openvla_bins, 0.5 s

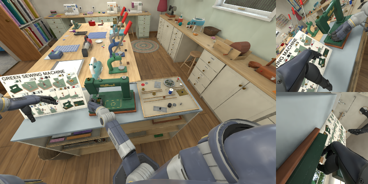R -294 67 673, -10 -49 87, -99 8 -7, 16, tips 15 25 125, 15 68 126, 6 44 74, -10 40 66, -22 39 60. L -507 103 501, 0 64 77, -45 68 -58, 96, tips 15 12 123, 21 -106 124, 4 -106 125, -13 -107 122, -28 -104 102. Base. Head -11 50. Camera 625, 0 -64 -76

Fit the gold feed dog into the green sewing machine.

128 124 131 110 132 129 42 128 128 128 128 128 128 128 128 128 128 128 128 128 128 128 128 128 128 128 128 128 255 128 128 128 128 128 128 128 128 128 128 128 128 128 128 128 128 128 128 128 128
